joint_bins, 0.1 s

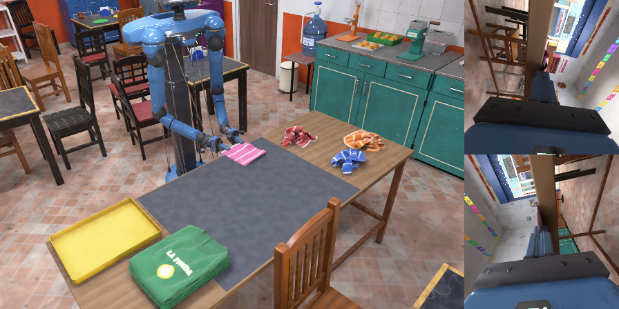R joints -33 -13 81 -131 -32 46, 496 -47 805, 98 17 0, 0 0 -100, 2. L joints -29 -14 82 -138 -29 52, 497 66 804, 98 -17 0, 0 0 100, 2. Torso joints 657. Base. Camera 1924 -1153 1981, -65 52 -56, 64 77 -3

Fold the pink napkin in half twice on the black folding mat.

128 128 128 128 128 128 0 128 128 128 128 128 128 1 128 128 128 128
